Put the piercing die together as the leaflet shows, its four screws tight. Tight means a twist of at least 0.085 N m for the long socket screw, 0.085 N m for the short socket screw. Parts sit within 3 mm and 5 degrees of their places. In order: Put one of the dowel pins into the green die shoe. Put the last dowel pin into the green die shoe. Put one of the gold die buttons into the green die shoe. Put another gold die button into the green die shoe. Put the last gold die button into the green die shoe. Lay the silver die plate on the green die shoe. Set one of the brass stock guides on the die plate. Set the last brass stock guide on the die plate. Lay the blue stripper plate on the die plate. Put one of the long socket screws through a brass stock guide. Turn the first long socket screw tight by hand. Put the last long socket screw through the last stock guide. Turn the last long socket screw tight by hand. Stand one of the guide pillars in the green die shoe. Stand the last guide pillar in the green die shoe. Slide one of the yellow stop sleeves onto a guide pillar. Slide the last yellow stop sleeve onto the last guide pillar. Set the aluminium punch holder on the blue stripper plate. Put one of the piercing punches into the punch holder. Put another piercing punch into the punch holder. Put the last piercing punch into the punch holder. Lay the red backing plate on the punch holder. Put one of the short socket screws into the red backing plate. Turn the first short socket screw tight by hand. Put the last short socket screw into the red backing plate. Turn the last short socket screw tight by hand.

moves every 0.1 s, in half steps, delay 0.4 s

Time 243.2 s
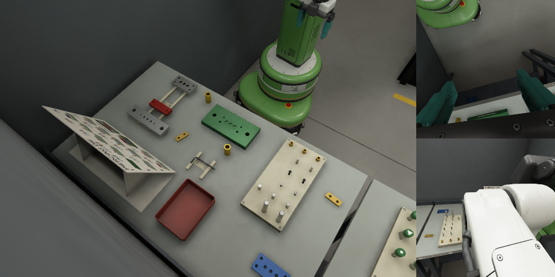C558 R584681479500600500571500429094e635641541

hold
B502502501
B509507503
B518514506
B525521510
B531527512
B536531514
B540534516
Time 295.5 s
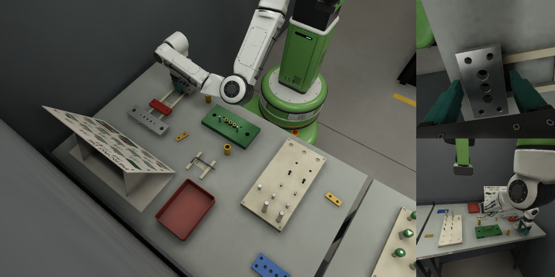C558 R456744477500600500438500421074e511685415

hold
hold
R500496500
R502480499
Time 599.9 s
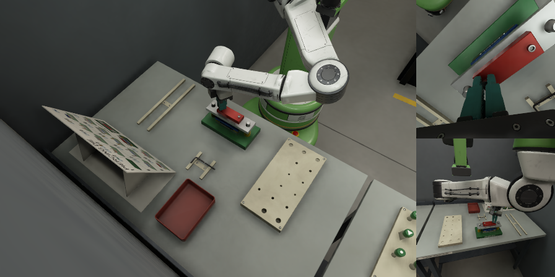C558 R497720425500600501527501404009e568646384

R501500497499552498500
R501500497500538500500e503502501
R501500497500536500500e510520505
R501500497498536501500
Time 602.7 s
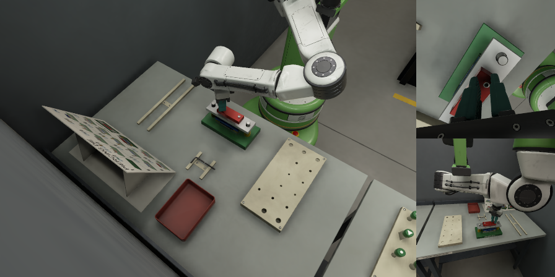C558 R497720425500600500485500599018e563638382

R501500502498388501500
R498500501500388500500
R500500500500388500500
R500500500500390500500
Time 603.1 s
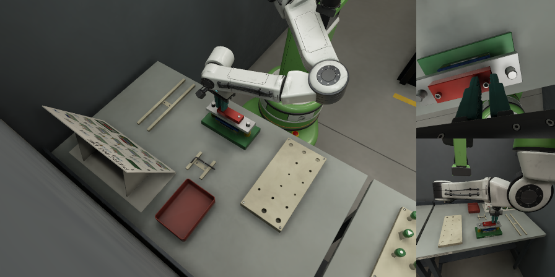C558 R498720425500600500421500561016e568647384

R500498500500390500500
R500500500499388498500
R500500500499388498500e503542524
R500500500500390500500e500518512
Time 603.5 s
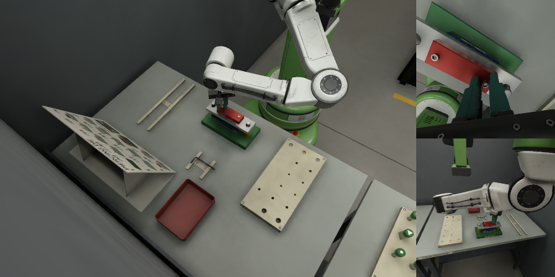C558 R498720425500600500404500473016e574664392

R501498502500390500500e500508504
R501500502500388500500e498502501
R500500500500388500500e499498498
R500500500500388500500e498500501
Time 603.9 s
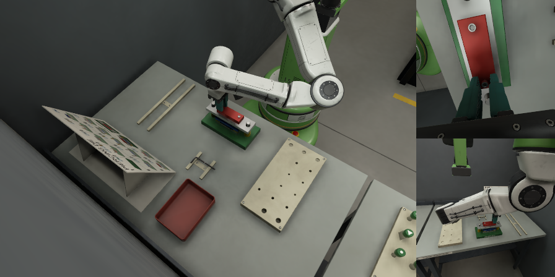C558 R497720425500600500446500416016e575672397

R498498501500388500500e499504503
R500500500500388500500e500500500
R500500500500390500500e500492496
R500500500500390500500e499492494
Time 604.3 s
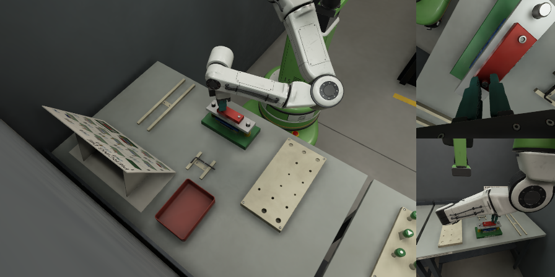C558 R498720425500600500535500406016e575673397

R500500500500390500500e500500500
R500500500500412500500e501498497
R500498500500442500500
R501498502500460500500e501508506
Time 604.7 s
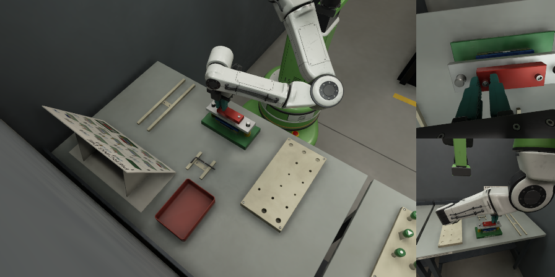C558 R497720425500600500588500453016e575673397

R501500502500464500500e502502503
R500500500500464500500e500490493
R500500500500464500500
R500498500500442500500e501502502
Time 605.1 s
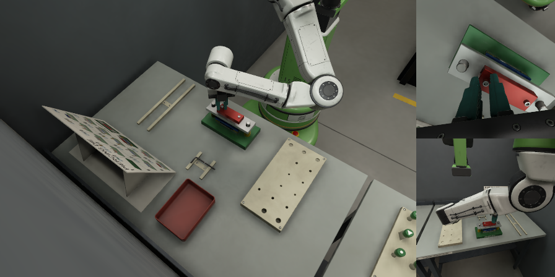C558 R498720425500600500599500512016e575673398

R500498500500414500484e502512508
R500500500500426500500
R498500501500464500500
R498500501498490501500
